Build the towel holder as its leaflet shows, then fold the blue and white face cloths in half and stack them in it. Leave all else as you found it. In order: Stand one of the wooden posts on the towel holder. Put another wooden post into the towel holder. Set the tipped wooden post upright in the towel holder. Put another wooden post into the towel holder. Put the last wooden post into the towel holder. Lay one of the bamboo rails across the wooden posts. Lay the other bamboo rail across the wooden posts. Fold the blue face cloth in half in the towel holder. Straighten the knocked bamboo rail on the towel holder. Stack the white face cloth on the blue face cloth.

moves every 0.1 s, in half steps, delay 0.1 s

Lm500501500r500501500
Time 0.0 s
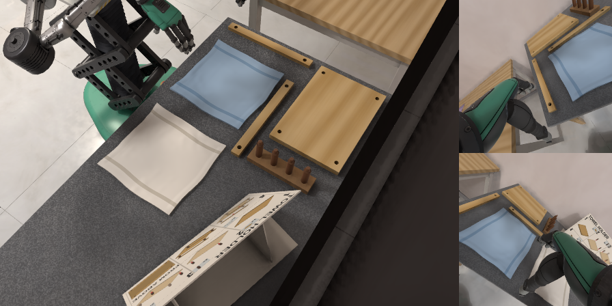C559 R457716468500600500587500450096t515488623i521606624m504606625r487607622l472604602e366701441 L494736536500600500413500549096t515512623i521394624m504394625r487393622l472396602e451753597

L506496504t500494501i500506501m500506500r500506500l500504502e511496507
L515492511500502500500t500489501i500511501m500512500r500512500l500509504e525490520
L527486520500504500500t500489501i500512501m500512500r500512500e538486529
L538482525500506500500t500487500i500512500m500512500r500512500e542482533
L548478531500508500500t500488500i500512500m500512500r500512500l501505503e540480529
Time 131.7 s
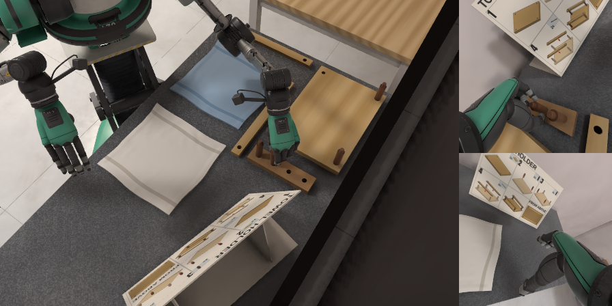C559 R404716376500600500544500410096t515488623i521606624m504606625r487607622l472604602e314701404 L527752392500600501478499598015t515475624i516432625m506457573r490460565l479460559e501737490

Lt500494499i500506499m500500498r500500498l500500498
Lt501490498i501511498m500500497r500500497l500500497
Lt500502501i500499501m500500501r500500501l500500501
Lt500505501i499495501l500500502
L500496500t499506502i498494501r500500502l500500502
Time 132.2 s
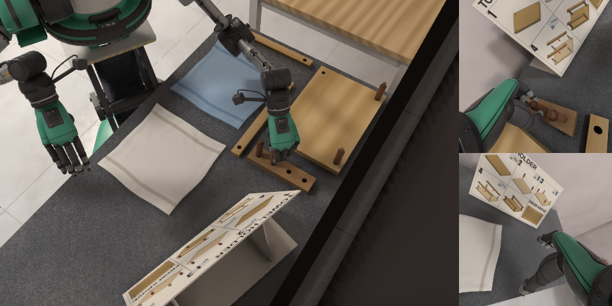C559 R404716376500600500544500410096t515488623i521606624m504606625r487607622l472604602e314701404 L527752392500600501478499598010t515471623i516435625m506457573r490460564l479461558e501737490

L500492500i499498500r500500501l500500501
L500490500t500500501
L500492500t500499500
hold
hold
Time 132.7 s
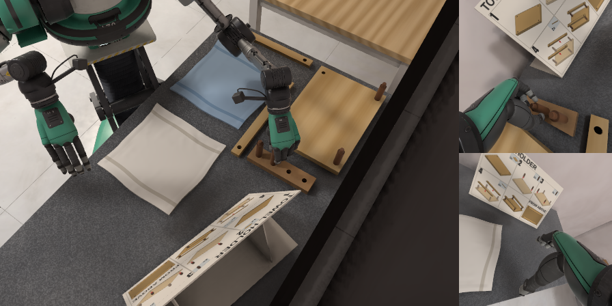C559 R404716376500600500544500410096t515488623i521606624m504606625r487607622l472604602e314701404 L527751392500600500478499598016t515475625i515432625m506456574r490460566l479461560e502736489

hold
Lt500494500i500505500
hold
Li500505500
Lt500497499
Lt500493498i501507498m500500498r500500498l500500499
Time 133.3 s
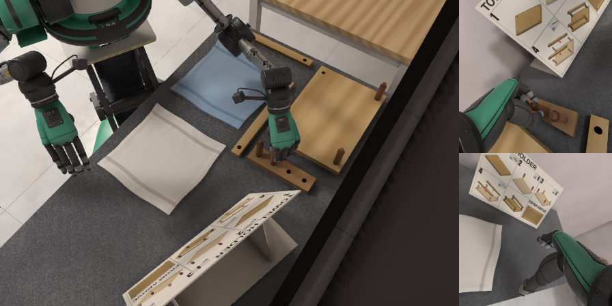C559 R404716376500600500544500410096t515488623i521606624m504606625r487607622l472604602e314701404 L527751392500600501478499598008t515469625i515436626m506456574r490460566l479461560e502736489

Lt501489497i502511497m500500497r500500497l501500497
Lt501489497i502512497m500500497
Li501510497m500500497r500500497l501499497
Li501510497m500500497r500500497l501499497
Lt501491497i501509497m500500497
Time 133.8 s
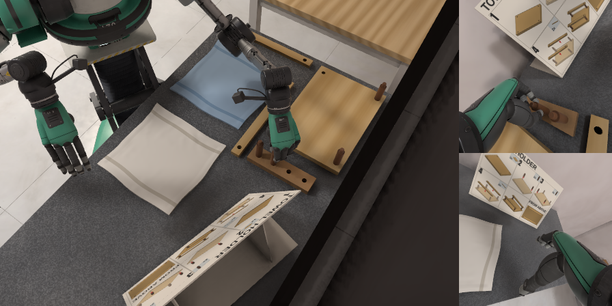C559 R404716376500600500544500410096t515488623i521606624m504606625r487607622l472604602e314701404 L527751392500600501478499598005t515468624i515438625m506456570r490460562l479460556e502736489

Lt501492498i501507498m500500497r500500497l500500498
Lt501493498i501506498m500500497r500500497l500500498
Lm500500497l500500498
Lm500500497r500499498l500499498
Lt501491498i501509498m500500497
L500496500t501489497i502510497r500499499
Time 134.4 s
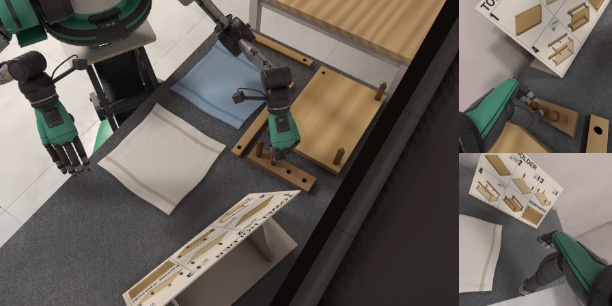C559 R404716376500600500544500410096t515488623i521606624m504606625r487607622l472604602e314701404 L527751392500600501478499598006t515468624i515438625m506456565r490460558l479460552e502736489

L500492500m500499498r499499499l500499499
L500488500t501490497
L500482500t501492498i501508498r499499499
L500478500r500499499
L500476502
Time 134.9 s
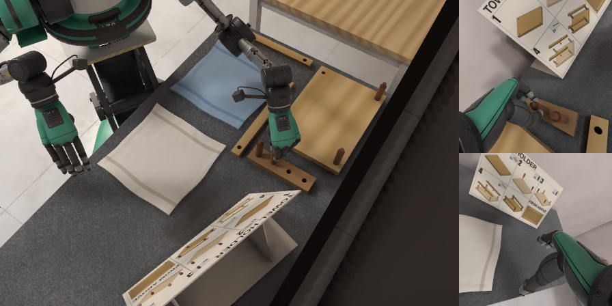C559 R404716376500600500544500410096t515488623i521606624m504606625r487607622l472604602e314701404 L527749392500600501478499598006t515467624i516438625m506455563r490458557l478458551e502736488

L500478502t501493498i501507498r500499499
L500478502t500494498i500506498m500500501r500499500l500500501
L500480500t500495499i500505499m500501502r500500501
L500482500t500496499m500501503r500501502l501501502
L500488500t501493498i501507498
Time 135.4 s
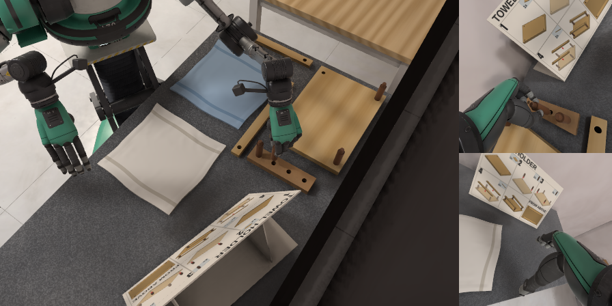C559 R404716376500600500544500410096t515488623i521606624m504606625r487607622l472604602e314701404 L527743392500600500478499598006t515468624i515437625m506456564r490458557l478458552e503733487

Lt501494499i501507498m500500501r500500501
Lt501496499i501505499
Lm500500501r500500501l500500501
Lt500496499i500504499m500500502
Lt500497499i500503499m500500503r500501502l500500502
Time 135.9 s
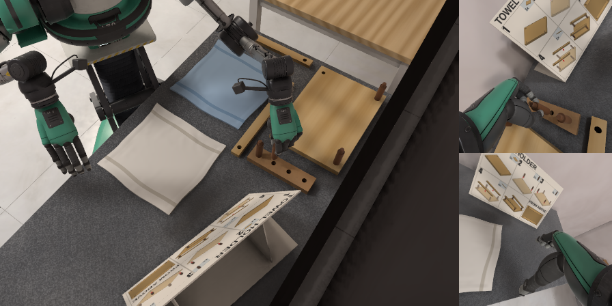C559 R404716376500600500544500410096t515488623i521606624m504606625r487607622l472604602e314701404 L527742392500600501478499598006t516468624i516437626m507456566r490458559l479459553e503733486

Lt500498499m500500503
L502498506t500499500i500502500m500500503r500501503l501501502
L509498515500496500500t500497499i500504499
L518496531500492500500t500492498i501508498m500500501r500500501
L527494542500490500500m500500497r500499498l500499498
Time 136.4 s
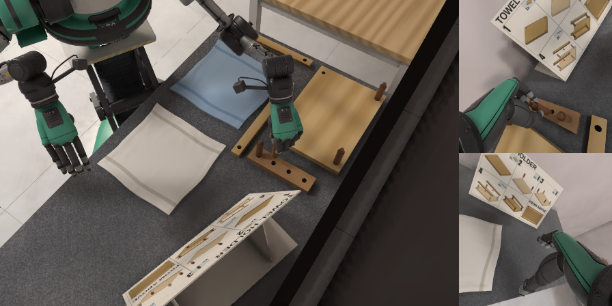C559 R404716376500600500544500410096t515488623i521606624m504606625r487607622l472604602e314701404 L528741394500600500476499597007t516469624i515437626m507456570r490459562l479460556e504734489

L534492552498486500500t500494499i501506498
L542492561498484498500t501495499i501505498r500499498
L545492569500482498500t501496499i501504499
L543492573500480500500m500500501
L541494575500480500500t501492498i501507498
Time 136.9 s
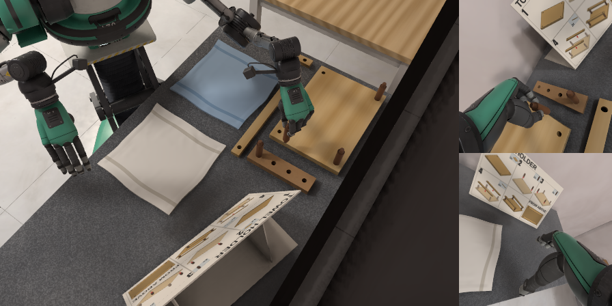C559 R404716376500600500544500410096t515488623i521606624m504606625r487607622l472604602e314701404 L538740409501600499463501593006t516468624i516437625m507456567r490458560l479459554e507736502

L541496577500480500500t500491498i501509498m500499499r499500498l500500499
L541498577500480500500t500492498i501508498m500499497r499499498l500499498
L543498575500480500500
L543498573500480500500t501495498i501506498
L539498575500480500500t500496499i500505499m500500501l501501501
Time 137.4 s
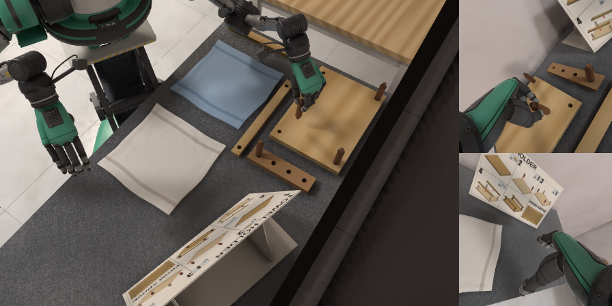C559 R404716376500600500544500410096t515488623i521606624m504606625r487607622l472604602e314701404 L549739429501600498447502585006t515468624i516438625m507455565r490458558l478458552e507737516

L539498577500480500500t500497499i500503499m500501502r500501501
L541500577500480500500t500495499i500504499m500501503r500501502l501501502
L543502577500480500500
L541502577500480498500
L541500575500480498500
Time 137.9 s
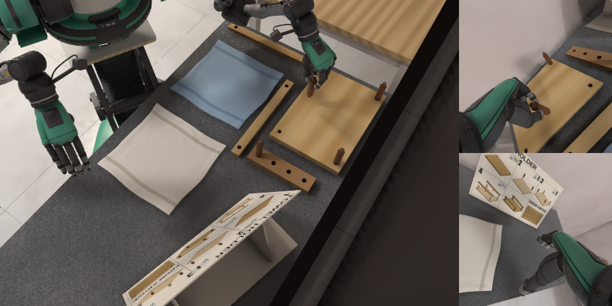C559 R404716376500600500544500410096t515488623i521606624m504606625r487607622l472604602e314701404 L559739449501600497432503574006t515468624i515437625m507457567r490458560l479460554e503739527

L543500573500480500500
L543498571500482500500t501496499
L541498569500482500500r500500501l500500501
L534502562500484500500m499500501
L526510552502490500500t500497499
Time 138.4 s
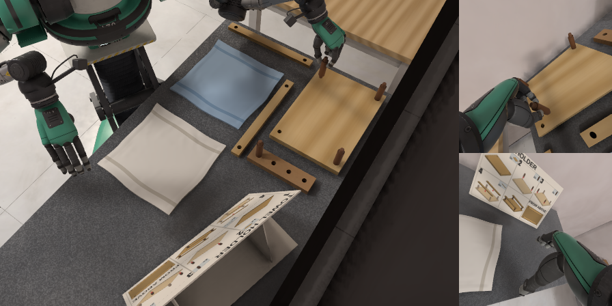C559 R404716376500600500544500410096t515488623i521606624m504606625r487607622l472604602e314701404 L570739468502600496421504561006t516468624i515437625m507457567r490458560l479460555e500740533

L517516537502494500500
L512518523t500496499
L507514512t500494499i501506499
L502506506500500498500t500493498i501507498m500499499r500500499l500500499
L500502502m500499498r500500498l500500498
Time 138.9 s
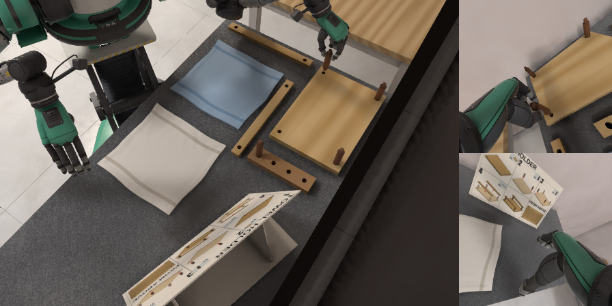C559 R404716376500600500544500410096t515488623i521606624m504606625r487607622l472604602e314701404 L573742475502600497419504558006t516468624i515437626m506457568r490458561l478460555e498742535

Lt500495499i501506498
Lt500496499i500504499
Lt500494499i500505499l501500500
hold
L500500500t501494499
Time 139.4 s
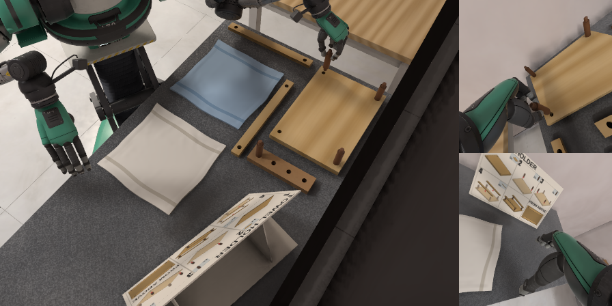C559 R404716376500600500544500410096t515488623i521606624m504606625r487607622l472604602e314701404 L573743476503600497419505558006t515468624i515438626m506456566r490458559l478460553e498742535

L500504502502500500500t501496499i501505499m500500501r500500501l500500501
L498508502504500500500t500497499i500504499m500500502
L498510502t500498499i501503499m500501503r500500502l500500502
L498508500i500503499r500501502
L500506500i500502499m500500503r500501503l501501502
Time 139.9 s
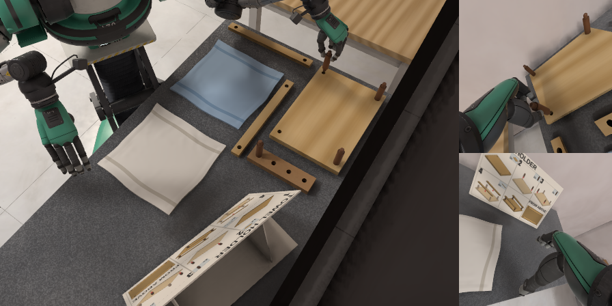C559 R404716376500600500544500410096t515488623i521606624m504606625r487607622l472604602e314701404 L573744476503600498419504558007t515469624i515437626m506456568r490458560l478460555e497742535

L500506500i500503499
Lt500493499i501506499m500500501r500500501
L498502502t501490497i502510497m500500498r500499498l500499498
L500502502t501488497i502512497m500500497r500500497
Lt500491498i501509497m500500497r500500497l501499498
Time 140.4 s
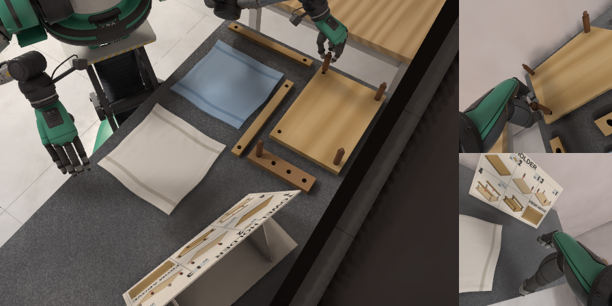C559 R404716376500600500544500410096t515488623i521606624m504606625r487607622l472604602e314701404 L573746476503600498419504558005t515467624i516438625m506456569r490459562l479460555e496743536

L500500500t500494498i500507498m500500497r500499497l501499498
Lt500495499i500505499r500499498l500499498
Lt501496499i501504499r500499499l500500499
Lt500497499i500503499m500500501r500500501l500501501
L500500500t500498499i500503499m500500503r500501503l500501503
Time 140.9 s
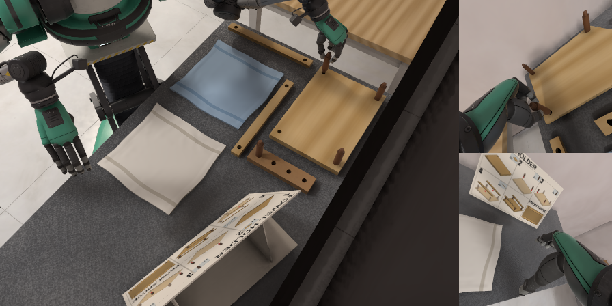C559 R404716376500600500544500410096t515488623i521606624m504606625r487607622l472604602e314701404 L573746476503600498419504558006t515468624i515438626m506456566r490458558l478459553e496743536

L500502500t500498500i500502500m500500504r500501503
L500504500t500497499i500503499r500501503l501500503
L500506500t501493498i501507498m500500501r500500501l501500501
L500506500t501494498i501506498m500500499r500499499l501500499
L500506500t501495499i501505499
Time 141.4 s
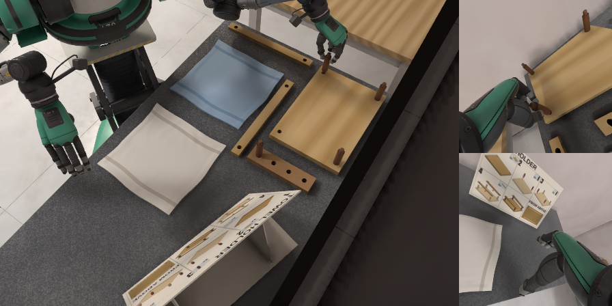C559 R404716376500600500544500410096t515488623i521606624m504606625r487607622l472604602e314701404 L573747476503600498419504558006t515468624i515438625m506456569r490459562l479460556e496743536

L500506500t500492498i501508498m500500498r500499498
L500506500t501489497i502510497m500500497r500500497l500500498
Lt500490497i501510497
Lt501492498i501508498m500500497r500499497l500499498
Lt501493498i501507498m500499498
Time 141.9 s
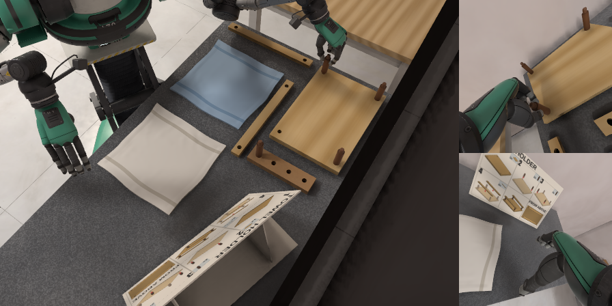C559 R404716376500600500544500410096t515488623i521606624m504606625r487607622l472604602e314701404 L573748476503600498419504558005t515468624i515438625m507456566r490459559l479460553e495743536

Lt501494499i501506498l500499499
Lt501495499i501505498m500499500r499500500
L500500500t500496499i500504499m500500502r499501502l500500501
L500504500t500495499i500505499
L498506502t500491498i501508498r500500501
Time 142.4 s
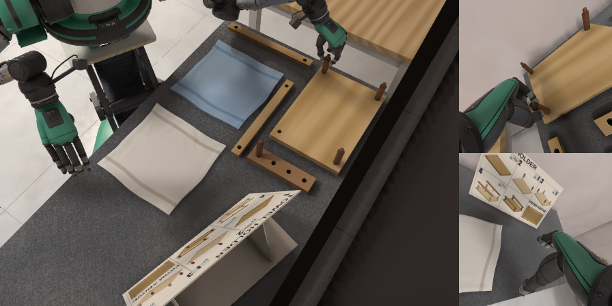C559 R404716376500600500544500410096t515488623i521606624m504606625r487607622l472604602e314701404 L573748476503600498419504558007t516468624i515437625m507456565r490458558l478459553e495743536

L500506502i501509498m500500499r500499499l500500499
L500506500t500493498i501507498r500499498
L500506500t501496499i501506499r500500499
L498506500t501497499i501505499m500500501r500500501l501500501
L500506502i500504499m500500503r500501502l501501502
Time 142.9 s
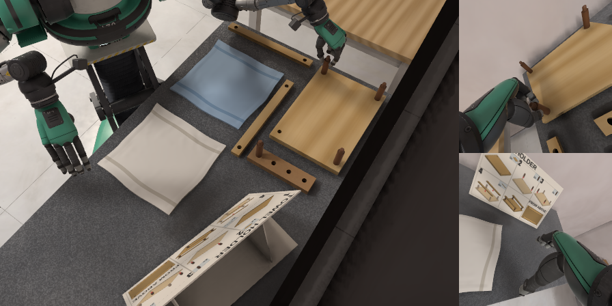C559 R404716376500600500544500410096t515488623i521606624m504606625r487607622l472604602e314701404 L573750476503600498419504558006t515468624i515438626m507456565r490458558l478459552e494744536

L500506502t500498499i500503499m500501504r500501503l501501503
L500506500i500502499r500501503
L500504500t499498500m500500503r500501503l500501502
Lt500496499i501504499l500501502
Lt500492498i501508498l500500501
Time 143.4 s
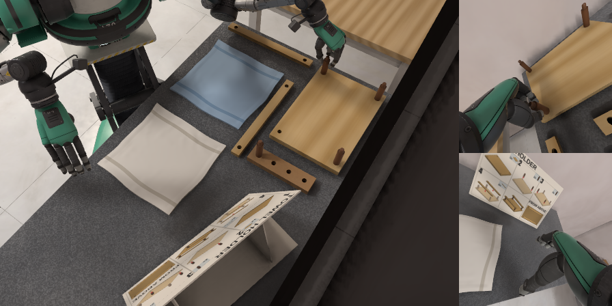C559 R404716376500600500544500410096t515488623i521606624m504606625r487607622l472604602e314701404 L573751476503600498419504558007t515469624i515437625m507457569r490459562l479460556e494744536

Lt501489497i502511497m500500497r500499498l501499498
Li501510497r500500497
Lt501495499i501505499m500500499r500500499l500500499
L500498500t500501500i500499500m500500502r500500502l500501502
L500496500i500498500r500500502l500501502
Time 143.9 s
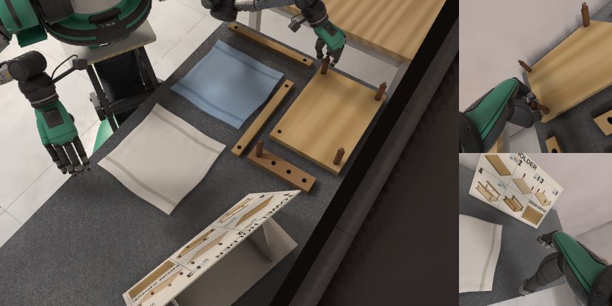C559 R404716376500600500544500410096t515488623i521606624m504606625r487607622l472604602e314701404 L573751476503600498419504558006t515468624i515438625m507456568r490459561l479460555e494744536

L500494500t500502500i500498500
L502492500t500502500i500498500
L502486500t500503500i500497500
L500480500t500509500i500492500m500500502r500500502l500500501
L500472500l500500502
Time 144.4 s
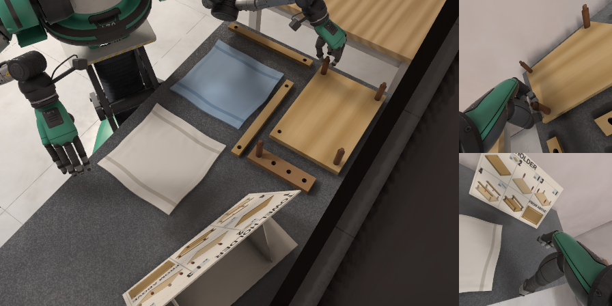C559 R404716376500600500544500410096t515488623i521606624m504606625r487607622l472604602e314701404 L574749476503600498419504558011t515472624i516434625m507456570r490459562l479461556e495743536

L500464500m499500502r500500502
L498454500i499498500m499500503r500500502l500500502
L489454487500504500500t500501500
L474462466500508500500l501500501
L460476447500512500500
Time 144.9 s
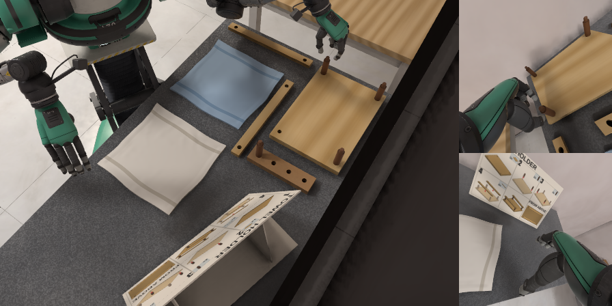C559 R404716376500600500544500410096t515488623i521606624m504606625r487607622l472604602e314701404 L572739474503600498420504559022t515479624i515427625m506456574r490459565l478461559e500740534

L454488437500514502500
L449496433500516502500
L447500433500516502500
L445500436500516500500
L447498433500516500500
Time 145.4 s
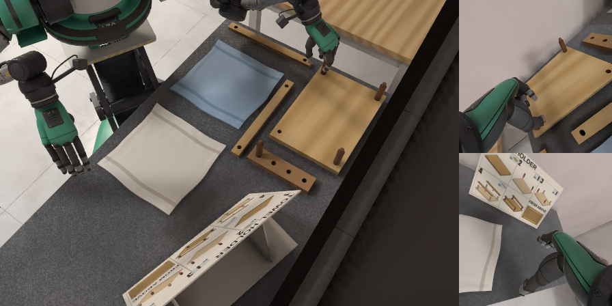C559 R404716376500600500544500410096t515488623i521606624m504606625r487607622l472604602e314701404 L560737458502600499428503569022t515479624i515427625m506456574r490459566l479461559e502740530

L447496431500516502500
L449496431500516502500
L449498433500516502500
L447498433500516500500
L447498433500516500500
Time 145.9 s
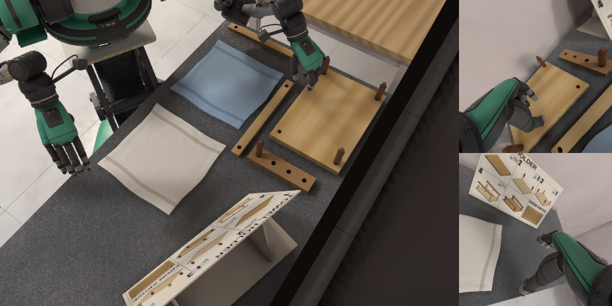C559 R404716376500600500544500410096t515488623i521606624m504606625r487607622l472604602e314701404 L546737440502600499439501579022t515479624i515427625m506456574r490459566l479461559e505738522

L447498431500516502500
L447496431500516502500
L447496433500516502500
L449498433498516502500
L451500433498516500500
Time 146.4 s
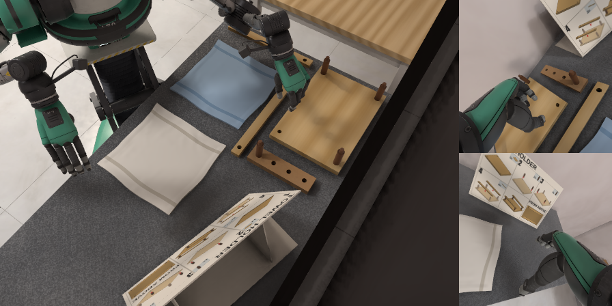C559 R404716376500600500544500410096t515488623i521606624m504606625r487607622l472604602e314701404 L533736422501600501451500587022t515479624i515427625m506456574r490459566l479461559e507737509

L449500431500516500500
L449502431500516502500
L451508433500514502500
L458514437498512500500
L469524452498510500500
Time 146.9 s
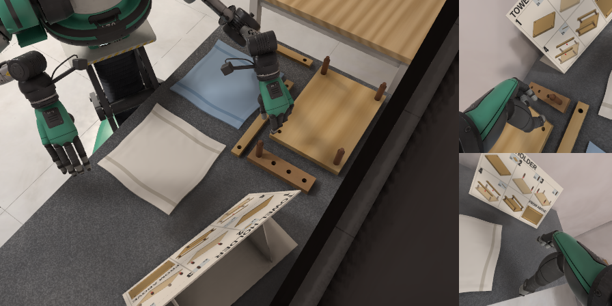C559 R404716376500600500544500410096t515488623i521606624m504606625r487607622l472604602e314701404 L520737404500600501463499593022t515479624i515427625m506456574r490459566l479461559e505736495

L484536473
L495540490500502500500
L500532500
L500518502
L500508502
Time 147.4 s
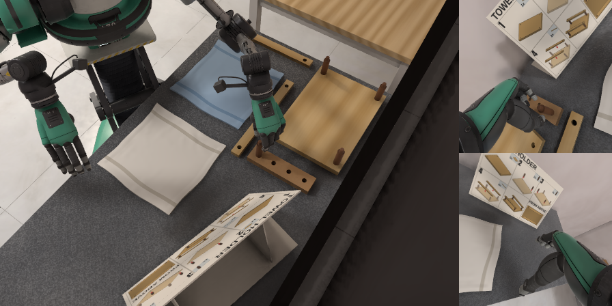C559 R404716376500600500544500410096t515488623i521606624m504606625r487607622l472604602e314701404 L517746399500600501466499594022t515479624i515427625m506456574r490459566l479461559e503738495

hold
hold
L500504500
L500510500
L500516502
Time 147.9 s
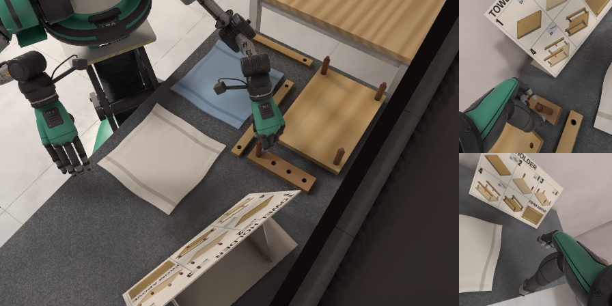C559 R404716376500600500544500410096t515488623i521606624m504606625r487607622l472604602e314701404 L517747399500600501466499594022t515479624i515427625m506456574r490459566l479461559e502739496

L500516502
L500516502
L500512500
L498508500
L498506500
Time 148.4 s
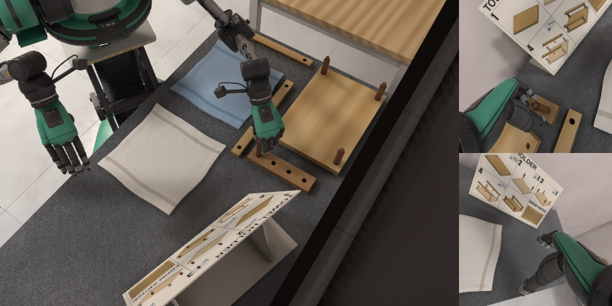C559 R404716376500600500544500410096t515488623i521606624m504606625r487607622l472604602e314701404 L517751399500600501466499594022t515479624i515427625m506456574r490459566l479461559e502740497

hold
hold
hold
Lt500494500i500506500
Lt500489500i500511500
Lt500496499i500504499
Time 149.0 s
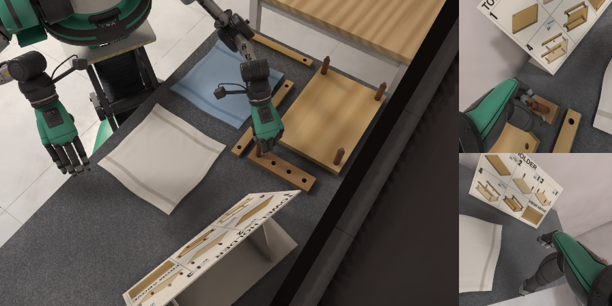C559 R404716376500600500544500410096t515488623i521606624m504606625r487607622l472604602e314701404 L517751399500600501466499594015t515475624i515432626m506456574r490459566l479461559e502740497

Lt500492498i501508498m500500498r500500498l500500498
Lt500498500i500504500m500500501r500500501l500500501
Lt500499501i500502501l500500501
Lt500503501i500498501l500500501
Lt501497499i501502499m500500499r500500499l500500499
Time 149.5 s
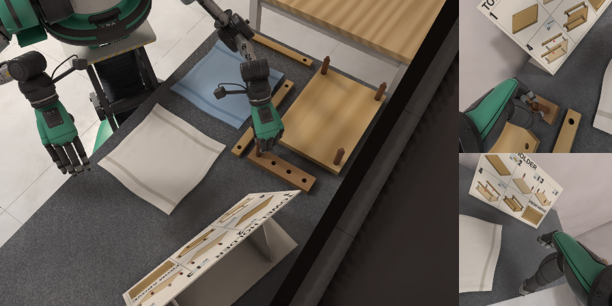C559 R404716376500600500544500410096t515488623i521606624m504606625r487607622l472604602e314701404 L517751399500600501466499594009t515471624i515437626m506457574r490459566l479461560e502740497

Lt501488497i502512497m500500497r500500497l500500497
Lt501486496i502514496l501500497
Lm500500497r500500497
Lm500500497r500500497l501499497
Lm500500497
Lm500500497r500500497
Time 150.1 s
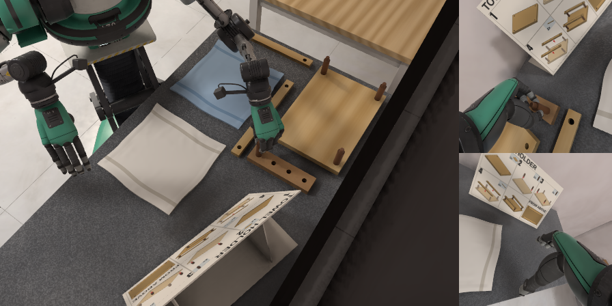C559 R404716376500600500544500410096t515488623i521606624m504606625r487607622l472604602e314701404 L517751399500600501466499594006t515468624i516439625m506456570r490459562l479460556e502740497

Lm500500497r500500497l500500498
hold
Lt501489497m500500497r500499497l500500498
hold
Lm500500497l500499498
hold
Lm500499498r499499499
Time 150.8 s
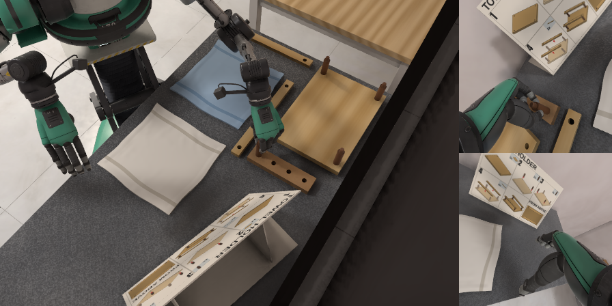C559 R404716376500600500544500410096t515488623i521606624m504606625r487607622l472604602e314701404 L517751399500600501466499594006t515468624i516439625m506456563r490458557l478459551e502740497

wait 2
L500494500
L500490500
L500484500
L500482500
L500478500
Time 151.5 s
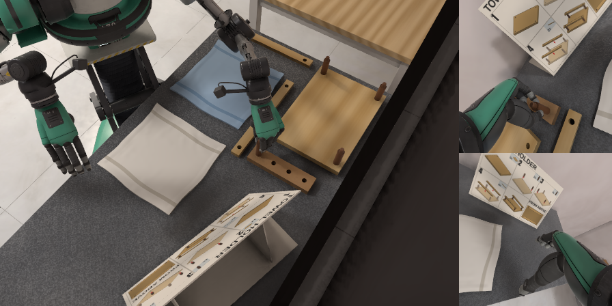C559 R404716376500600500544500410096t515488623i521606624m504606625r487607622l472604602e314701404 L517749399500600501466499594006t515468624i516439625m506455563r490458556l478459551e502739496

L500478500
L500478500
L500480500
L500482498
L500486500
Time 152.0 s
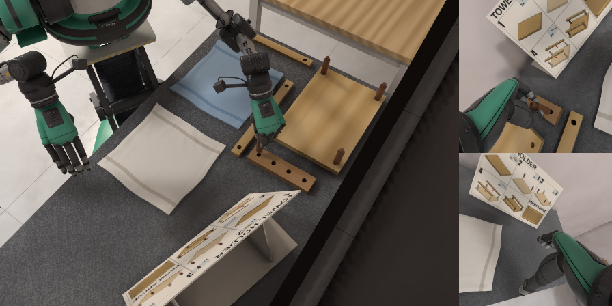C559 R404716376500600500544500410096t515488623i521606624m504606625r487607622l472604602e314701404 L517744399500600501466499594006t515468624i516439625m506455563r490458556l478459551e503737494

hold
hold
hold
L507496508
L515494519498498500500
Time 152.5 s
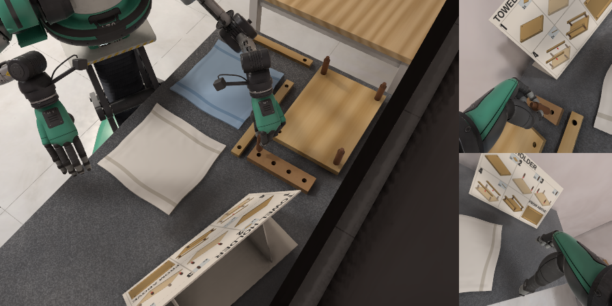C559 R404716376500600500544500410096t515488623i521606624m504606625r487607622l472604602e314701404 L517742399500600501466499594006t515468624i516439625m506455563r490458556l478459551e503737494

L524492528498496500500
L529492536500496500500
L535490542500496500500
L537490548500494500500
L537494548498494498500
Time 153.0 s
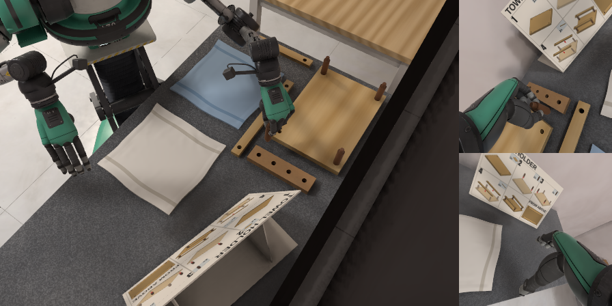C559 R404716376500600500544500410096t515488623i521606624m504606625r487607622l472604602e314701404 L525740409500600500463500593006t515468624i516439625m506455563r490458556l478459551e506737503

L537500546498494498500
L533504538500494500500
L524506530500496500500
L515510521500498500500
L509510513
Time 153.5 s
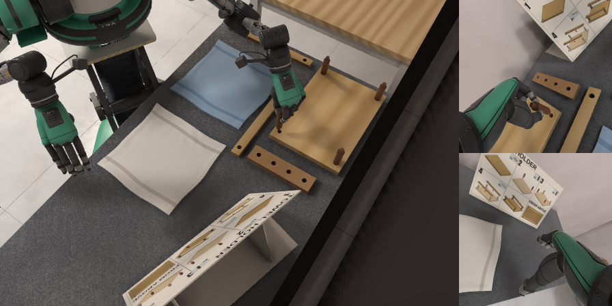C559 R404716376500600500544500410096t515488623i521606624m504606625r487607622l472604602e314701404 L533742418501600498459502591006t515468624i516439625m506455563r490458556l478459551e506738511

L504506506
hold
hold
hold
L502508500
L506516500
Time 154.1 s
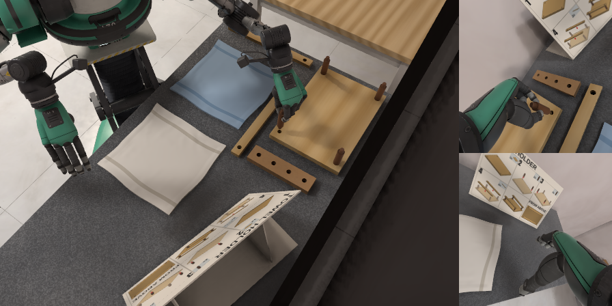C559 R404716376500600500544500410096t515488623i521606624m504606625r487607622l472604602e314701404 L533743419501600498459502591006t515468624i516439625m506455563r490458556l478459551e506738512

L504518500
L502512500
L500508500
L500506500
L500506500
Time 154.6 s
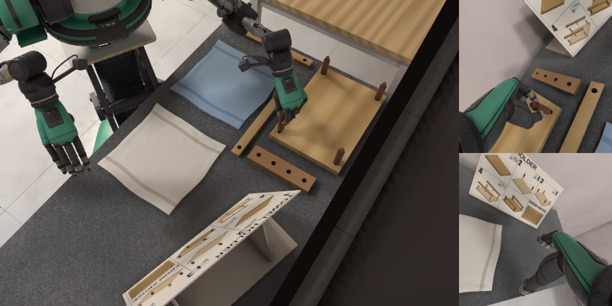C559 R404716376500600500544500410096t515488623i521606624m504606625r487607622l472604602e314701404 L534746419501600498459502591006t515468624i516439625m506455563r490458556l478459551e505739513

hold
L500502500
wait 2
L498500500
L496498500
L496500500
